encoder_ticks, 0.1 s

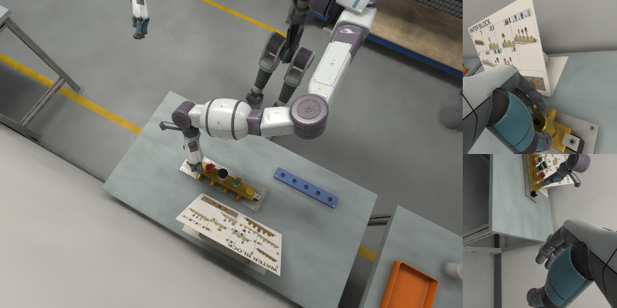R joints -21 51 54 123 84 -77 -63, 417 -596 267, 40 -29 -87, 58 82 -1, 48, tips 22 24 153, 30 92 155, 6 92 154. L joints 97 12 -106 82 60 -94 127, 751 -32 133, 0 -2 -100, -60 -80 2, 39, tips 21 -28 153, 34 -88 154, 9 -87 154. Torso joints 560. Camera 925 260 1219, -26 -15 -95, -56 83 2
1805,2628,2661,3448,2999,1171,1335,48,22,24,153,30,92,155,6,92,154,3146,2186,839,2978,2732,983,3492,39,21,-28,153,34,-88,154,9,-87,154,560

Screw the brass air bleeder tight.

1804,2626,2662,3451,2999,1170,1335,48,22,24,153,30,92,155,6,92,154,3134,2155,853,2926,2769,913,3564,39,21,-28,153,34,-87,154,9,-87,154,561
